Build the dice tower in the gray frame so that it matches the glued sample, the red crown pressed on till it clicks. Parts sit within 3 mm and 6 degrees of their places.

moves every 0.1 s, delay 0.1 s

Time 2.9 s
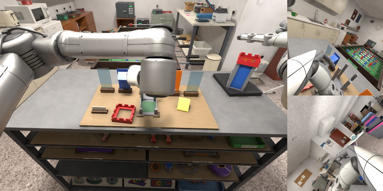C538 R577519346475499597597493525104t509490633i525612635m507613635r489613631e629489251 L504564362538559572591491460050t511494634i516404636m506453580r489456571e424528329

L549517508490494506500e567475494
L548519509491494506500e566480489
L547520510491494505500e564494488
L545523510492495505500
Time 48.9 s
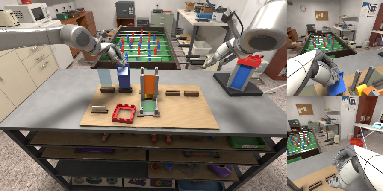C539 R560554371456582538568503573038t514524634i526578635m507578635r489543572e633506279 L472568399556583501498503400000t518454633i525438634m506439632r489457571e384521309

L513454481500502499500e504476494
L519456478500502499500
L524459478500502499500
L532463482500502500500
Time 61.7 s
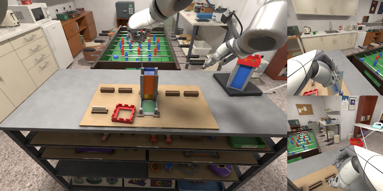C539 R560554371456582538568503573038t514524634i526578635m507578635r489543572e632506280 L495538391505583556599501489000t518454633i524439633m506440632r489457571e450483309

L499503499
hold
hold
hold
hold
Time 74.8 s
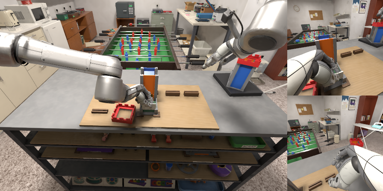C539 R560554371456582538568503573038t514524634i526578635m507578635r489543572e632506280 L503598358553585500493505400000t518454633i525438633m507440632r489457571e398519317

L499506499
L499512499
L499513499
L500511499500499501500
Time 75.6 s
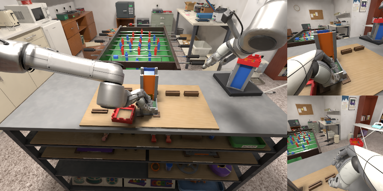C539 R560554371456582538568503573038t514524634i526578635m507578635r489543572e632506280 L503604358553585501494505400000t518454633i525438633m507440632r489457571e398524319

L499499499t501496498i499506498m499506497
L499500499t500499499i500502499m500502499
Lt500499500i500499500m500499500
Lt500499500
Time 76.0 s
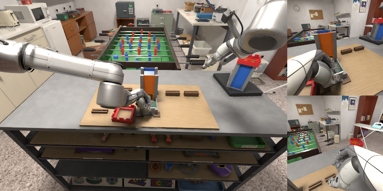C539 R560554371456582538568503573038t514524634i526578635m507578635r489543572e632506280 L503604358553585500493505400000t518456634i525439633m506440632r489457571e398524319

Lt500499500i500499500m500499500
Lt500500499i500499500m500499500
Lt500502499i500497500m500497500
Lt498510500i500491501m500491501
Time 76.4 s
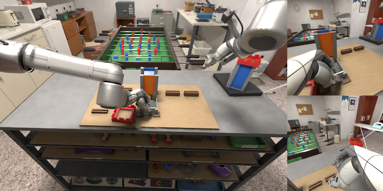C539 R560554371456582538568503573038t514524634i526578635m507578635r489543572e632506280 L503604358553585500493505400003t517456634i526437634m506438632r489457571e398524319

Lt497517500i500487501m500487502
Lt497517501i500486502m500485503
L500497499t498514501i500487501m500486502
L500490499t498512500i500488500m500487501e503490499
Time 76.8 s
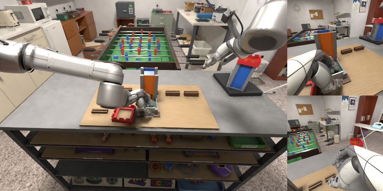C539 R560554371456582538568503573038t514524634i526578635m507578635r489543572e632506280 L503604358553585500493505400031t515471634i526423635m506424634r489457571e398524319

L499483498t498511500i500488500m500488500
L496480498t498511500i500489500m500489500
L490481498500501501500t498511500i500489500m500489500
L477484499499502503500t498511500i500489500m500489500
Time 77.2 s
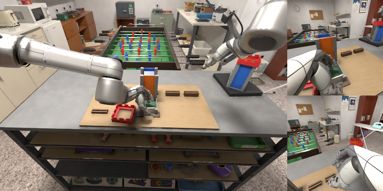C539 R560554371456582538568503573038t514524634i526578635m507578635r489543572e632506280 L503598358553585501494505400062t513486634i526408636m506408635r489457571e398519318

L465489498498503504500t498511500i500489500m500489500
L456493498499503505500t498511500i500490500m500489500
L452496498499503506500t498511499i500492499m500490500e476481475
L456500498498503506500t498510499i500495499
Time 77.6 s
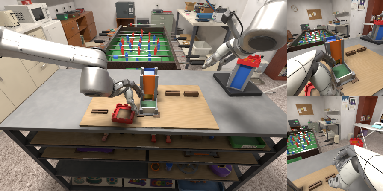C539 R560554371456582538568503573038t514524634i526578635m507578635r489543572e632506280 L490594358548588498490503401091t510500634i526393636m507394635r489457571e389511309

L465503498499503505500
L478508499499502503500
L490510499
hold
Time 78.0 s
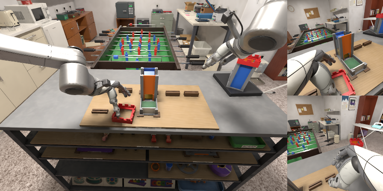C538 R560554371456582538568503573038t514524634i526578635m507578635r489543572e633506280 L475595357542591495486501401104t509510633i526388635m507387635r489457571e382508302

hold
L500499498
hold
hold
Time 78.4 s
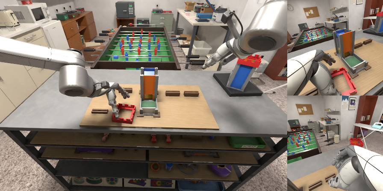C539 R560554371456582538568503573038t514524634i526578635m507578635r489543572e633506280 L474597357542591494486500401104t509510633i526388635m507387635r489457571e381508302

hold
L500507499
L500514499
L500518499500499500500
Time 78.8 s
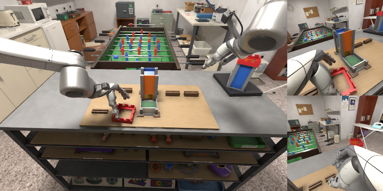C538 R560554371456582538568503573038t514524634i526578635m507578635r489543572e633506280 L474599357541591494486500401104t509510633i526388635m507387635r489457571e381509302

L500519498
L500516498
L499512499
L499506499
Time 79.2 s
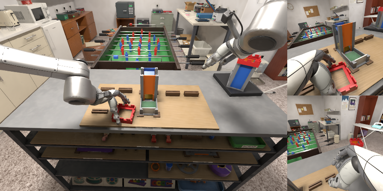C539 R560554371456582538568503573038t514524634i526578635m507578635r489543572e633506280 L474607357541591494487500401104t509510633i526388635m507387635r489457571e382515305

hold
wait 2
Lt501494501i500506501m500503500
Lt501491501i500510501m500507500
Lt502489500i500512500m500510500
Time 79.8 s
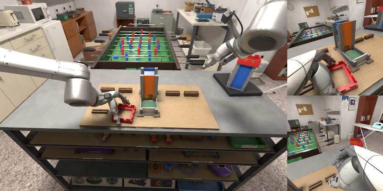C539 R560554371456582538568503573038t514524634i526578635m507578635r489543572e633506280 L474608357541591494487500401104t509508633i526389635m507388635r489457571e381517306

Lt502490500i500509500m500511500
Lt499500500i500499500m501500500
Lt500487502i499506501m500503500r500500499
Lt501472501i499513502m500510500r500500497
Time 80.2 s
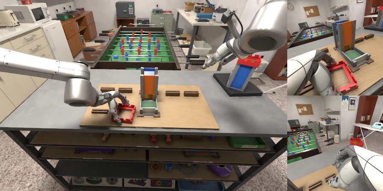C539 R560554371456582538568503573038t514524634i526578635m507578635r489543572e633506280 L474608357541591494487500401088t510502633i526398635m507397635r489457571e381517306

Lt502462498i499520501m499517499
L500494499t501464498m500517499r500500497
L500485499t501464497i498522500m500519498r500500497e503486497
L502471497t501464497r500500497e504477493
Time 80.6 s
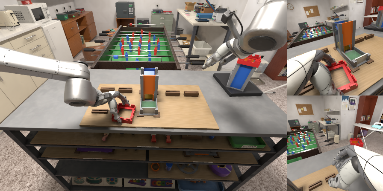C539 R560554371456582538568503573038t514524634i526578635m507578635r489543572e633506280 L474607357541591494487500401085t511498634i526397636m507397635r489456568e381516305

L506456496500499500500t501464497r500499497e503471488
L511448496500498500500t501463497i498520500m499517499r500499497e506469488
L516446498500498500500t501463497r500499497e510470491
L522448505500498500500t501463497r500499497e515475497
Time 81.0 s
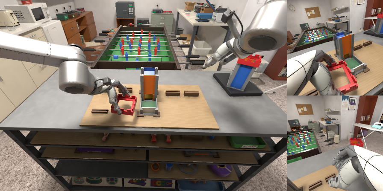C539 R560554371456582538568503573038t514524634i526578635m507578635r489543572e633506280 L476590356542591495489500401085t510499634i526398635m507398635r489456564e383504301

L526452513500497500500t501463497e521480503
L529458523500497500500t501463497r500499498e527487511
L530465532500497499500t501463497r500499499e529494517
L529473539500497499500t501463497e531501521
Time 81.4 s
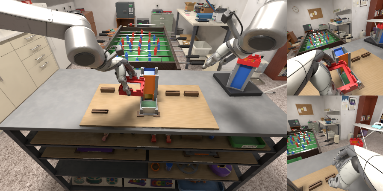C538 R560554371456582538568503573038t514524634i526578635m507578635r489543572e632506280 L487570362541591497493500400085t510499634i526398635m507398635r489454561e391495301

L526482545500497499500t501463497e533507524
L523490546501497499500t501463497e533513525
L519500543t501463497e530518525
L513508532502498500500t501463497
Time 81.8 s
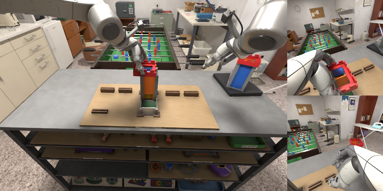C539 R560554371456582538568503573038t514524634i526578635m507578635r489543572e632506280 L498561381542591497497499400085t510499634i526398635m507398635r489454560e404496310

L505513518t501463497
L500512506t501463497
L498506500t501463497i499521501
Lt501463497
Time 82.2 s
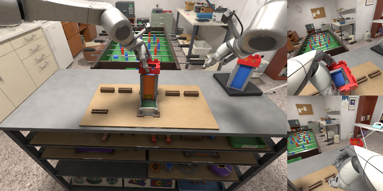C539 R560554371456582538568503573038t514524634i526578635m507578635r489543572e632506279 L502566390542591499498500400085t511499634i526398635m507398635r489454560e411501316

Lt501463497
Lt501464497
L499501499500500499500t500464497
L499503499499499499500t500463497
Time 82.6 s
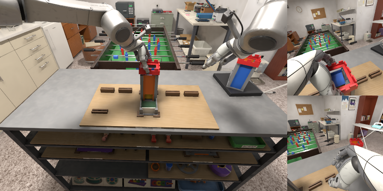C539 R560554371456582538568503573038t514524634i526578635m507578635r489543572e632506279 L502566390542591500498500400085t511499634i526398636m507398635r489454560e411501316

L498504498499499498500t500463497
L499505498t500463497
L499505498t500463497
L499504498t500463497
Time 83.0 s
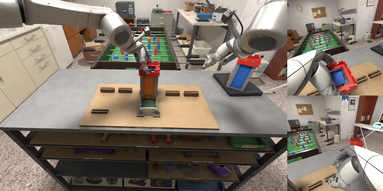C539 R560554371456582538568503573038t514524634i526578635m507578635r489543572e632506279 L502568390544590499499499400085t511499634i526398636m507398635r489454560e410503316

L499504499t500463497
L499504499t500463497
L499504499t500463497
L499504499t500463497
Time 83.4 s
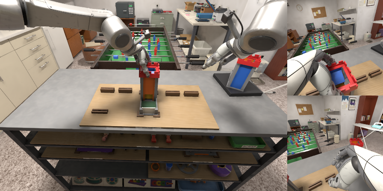C539 R560554371456582538568503573038t514524634i526578635m507578635r489543572e632506280 L502570390544590499499499400085t511499634i526398636m507398635r489454560e410503317

Lt500463497
Lt500463497
Lt500463497
Lt500467498i499518500m499516499
L499502499t500485501i499508501m500507500
L499501499t500500501i500499500m500500501
Lt500501500m500499500
Li500499500m500499500
